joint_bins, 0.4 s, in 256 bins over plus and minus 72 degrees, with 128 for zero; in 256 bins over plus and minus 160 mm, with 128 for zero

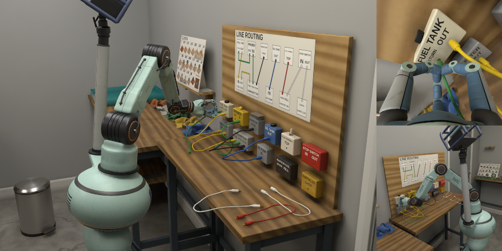R joints -47 38 105 57 -60 149, 558 365 159, 97 0 -24, -24 0 -97, 0, tips 0 -2 128, 4 7 129, -9 0 130. Torso joints 280. Base. Camera -290 -1508 714, 33 90 -29, 94 -35 -2

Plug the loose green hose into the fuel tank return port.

128 128 129 128 127 128 22 128 128 128 128 127 127 129 128 127 128 128 128 128
